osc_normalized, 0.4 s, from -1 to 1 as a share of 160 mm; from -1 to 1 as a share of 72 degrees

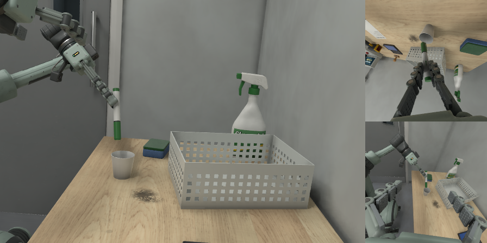R 443 -196 351, 26 87 -42, 96 -28 2, 116. L 512 50 193, 68 -29 -67, 0 92 -40, 15. Camera 684 -923 393, 2 97 -24, 100 0 8

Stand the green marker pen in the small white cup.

[0.000, 0.000, 0.000, 0.000, 0.000, 0.000, -1.00, 0.108, -0.051, -0.153, 0.000, 0.000, 0.000, 1.00]
